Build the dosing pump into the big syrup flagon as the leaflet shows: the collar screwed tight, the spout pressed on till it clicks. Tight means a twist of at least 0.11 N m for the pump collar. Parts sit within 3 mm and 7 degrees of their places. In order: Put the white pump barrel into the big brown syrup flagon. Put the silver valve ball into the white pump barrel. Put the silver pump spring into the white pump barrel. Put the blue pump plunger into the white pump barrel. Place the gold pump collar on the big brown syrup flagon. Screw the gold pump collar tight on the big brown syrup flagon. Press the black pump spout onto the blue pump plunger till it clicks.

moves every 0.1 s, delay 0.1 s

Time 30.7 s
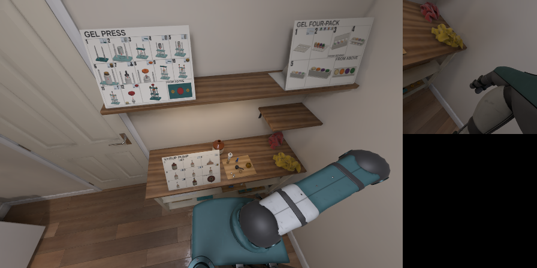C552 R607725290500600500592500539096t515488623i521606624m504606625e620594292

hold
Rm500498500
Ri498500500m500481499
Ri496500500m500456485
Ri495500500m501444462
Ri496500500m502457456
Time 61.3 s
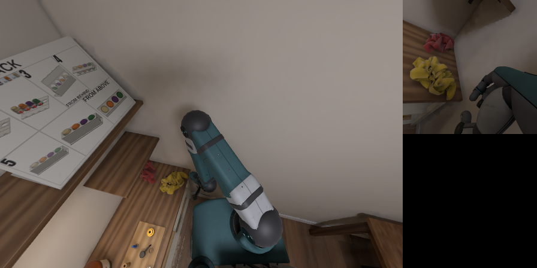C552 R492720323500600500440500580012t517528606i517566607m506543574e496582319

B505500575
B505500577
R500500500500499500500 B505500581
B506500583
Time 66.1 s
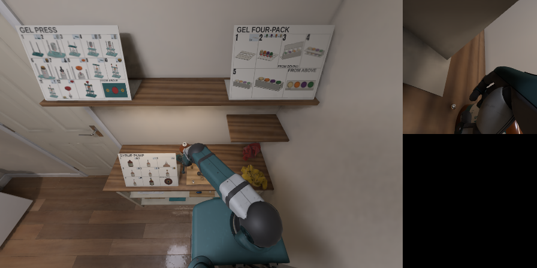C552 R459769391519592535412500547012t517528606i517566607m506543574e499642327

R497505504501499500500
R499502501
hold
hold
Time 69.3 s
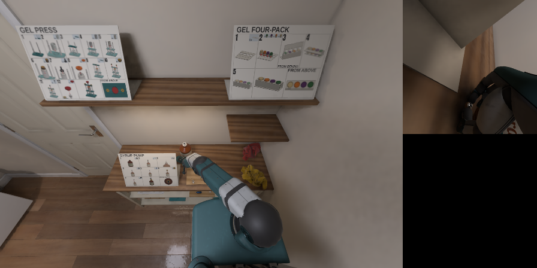C552 R459780393519591536411500546004t517532606i519558608m506543574e503658322

R501501500t501504499i500498499m500500499
Rt501506498i500497498m500500497
hold
Rm500500497
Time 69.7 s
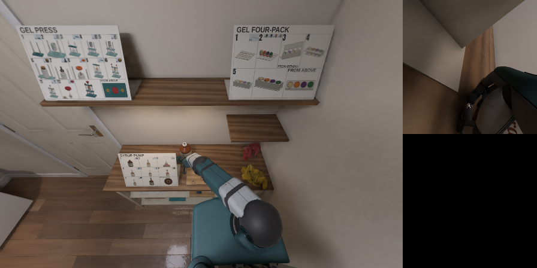C552 R459780393519591536411500546002t518533606i519557607m506544573e503658322

Rt500501500i500498500m500500497
Rm500500497
R500501500m500500497
Rt500502499i501497499
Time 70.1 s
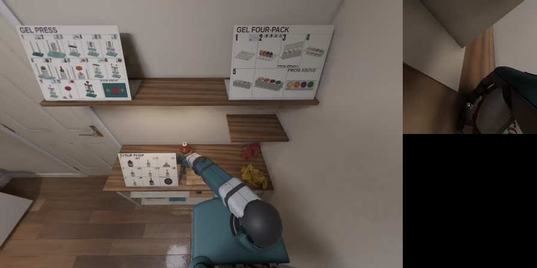C552 R459780393519591536411500546001t518533606i519557608m507544569e503658322

Rm500501498
Rt500503499m500501498
Ri500497498m500501498
Rt500503498i500496498m500500497
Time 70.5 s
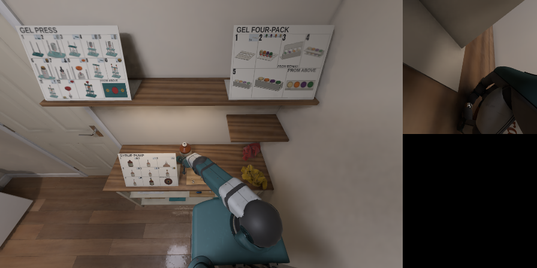C552 R459780393519591537411500546002t518534606i519557608m507544566e503658322

hold
R501499501m500500498
R501494501
R500484501t500502499i501497498
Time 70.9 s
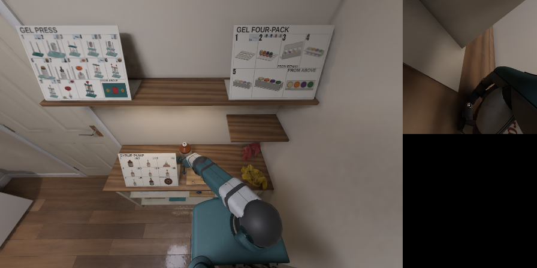C552 R459780393519591536411500546001t518534606i519557608m507545563e503656323

R500472500500501501500t500501500i501498499m500500501
R501461499500503503500m500500503
R503452497499506506500m500499503
R503449499497509507500t500501499i500497499
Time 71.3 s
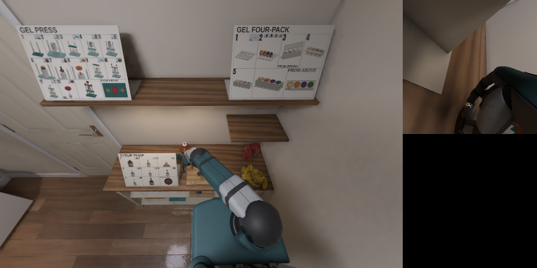C552 R459767393517592536413497549002t518534607i519557608m507545565e499636329

R503451505494511507500t500502499
R503456512492513507500i500496498
R504462518491514507500m500501499
R505466521491514507500m500501498
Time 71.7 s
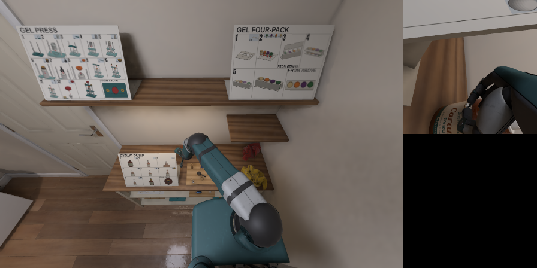C552 R460747395512596526423493564001t518534607i519557608m507544566e500617332

R506469521491515506500
R508473522491515506500t500501499i501498499m500500501
R510480523491515506500
R510486523492514506500m500499503
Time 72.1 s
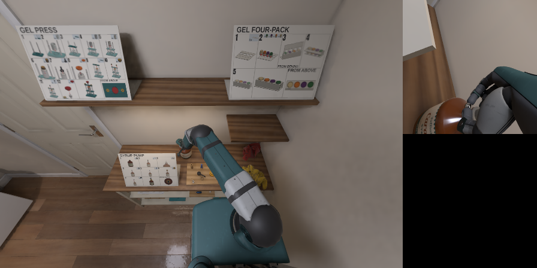C552 R462734404506599510440496580002t518534607i519557608m507545565e504610334

R510491520494513505500i500498499
R509495515495509503500
R506500508497506502500
R503502504499503501500
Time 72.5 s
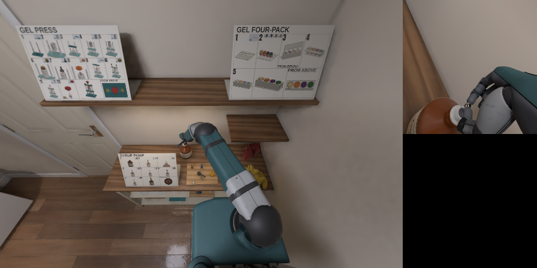C552 R465731411501600500454500589001t518534607i519557608m507544567e507611336

hold
hold
hold
R501503499
R502505499
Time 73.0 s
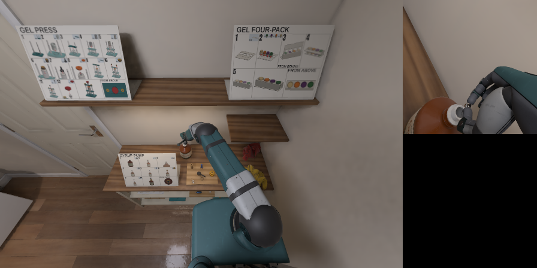C552 R466732411500600500456500590001t518534607i519557608m507544567e507612336

R502506499
R501507500
R500506500
R500504500
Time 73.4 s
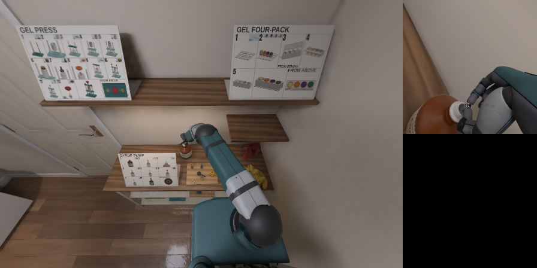C552 R467734411500600500456500590001t518534607i519557608m507544567e508614336

R500502500
hold
hold
Ri500499499
Rt500500499i500499500
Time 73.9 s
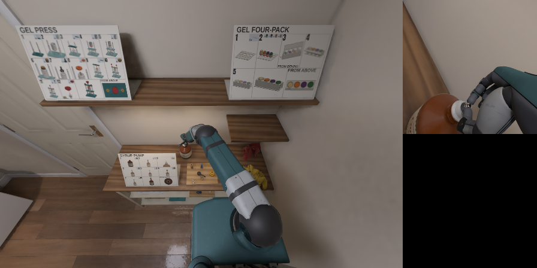C552 R466735411500600500456500590001t518534607i519557608m507544567e508615336

Rt500498500i500502500
Rt500495502i500504500
Rt500494501i499507499m500500502
Rt500496500i499506500m500500504
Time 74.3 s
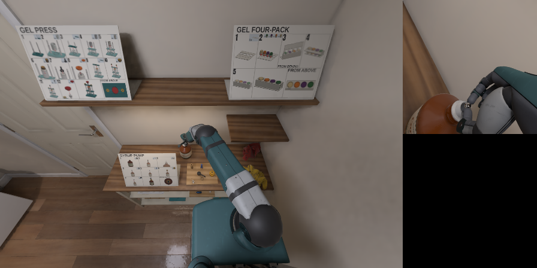C552 R466735411500600500456500590006t518531607i519560608m507544568e508615336

Rt500500499m500500505
Rm500500504
R500498500m500500503
R500494500
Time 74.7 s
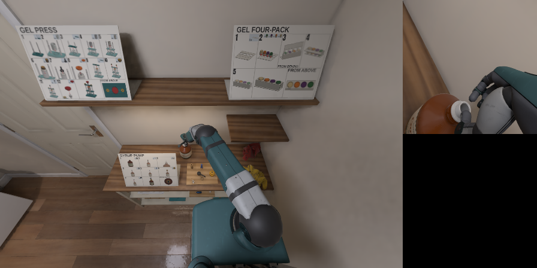C552 R466735411500600500456500590010t518529607i518565608m507543573e508615336

R500488500
R500481500
R500480500
R501485500
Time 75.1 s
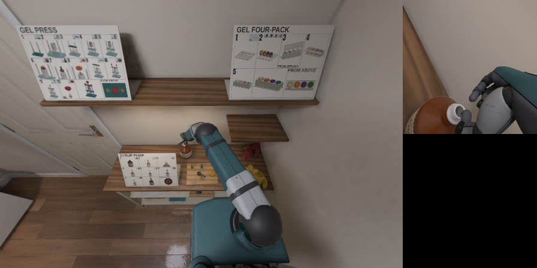C552 R466729411500600500456500590010t518529607i518565608m507543574e508609336

R501492500
hold
R500499500
hold
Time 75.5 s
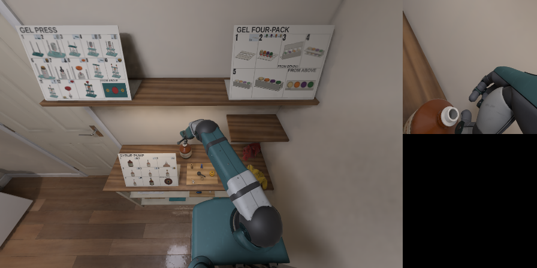C552 R467726411500600500456500590010t518529607i518565608m507543574e508607335

hold
Rt500499501i500501502
Rt500493509i498509511
Rt501481517i497524517
Rt500469517i498533514
Rt500470509i500528506
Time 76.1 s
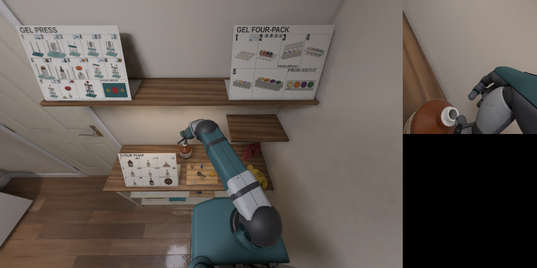C552 R467726411500600500456500590038t518512623i514588625m507543574e508606335

Rt498476500
Rt497487497i500507498
Ri500503499
hold
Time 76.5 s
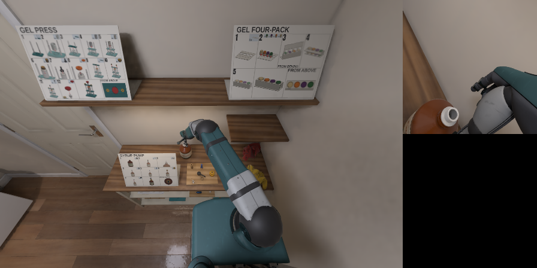C552 R467726411500600500456500590069t515489623i515603625m507543574e508606335

Ri500503499
hold
hold
R502501494t500518502i500488502
R503502488i500489502
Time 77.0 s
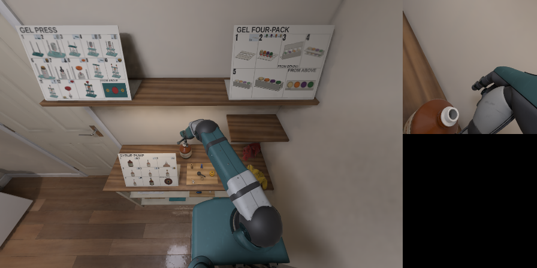C552 R467726411500600500456500590071t515488623i515605624m507543574e508606335

R506504478501500501500t500516501i500488501
R509508468502499501500t500511500i500490500
R511511458502498501500t500512500i500490500
R513514452501498501500t500514500i500490500
